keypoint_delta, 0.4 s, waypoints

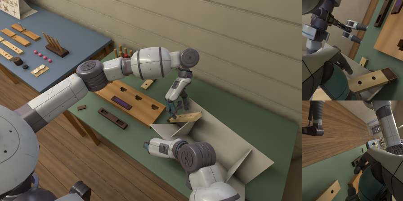R 27 719 279, 9 87 49, -98 -1 20, 25, tips 24 26 133, 25 90 135, 9 55 92. L 121 707 445, 31 86 -40, 78 1 63, 37, tips 21 -18 153, 22 -97 154, 9 -54 93. Base. Camera 1637, -2 81 59, 100 3 0

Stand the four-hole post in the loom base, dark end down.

R500500500504500499496500501t501500500i500500500m500499500 L512514486497498495504498501t500500500i500500500m500500500 B500500500
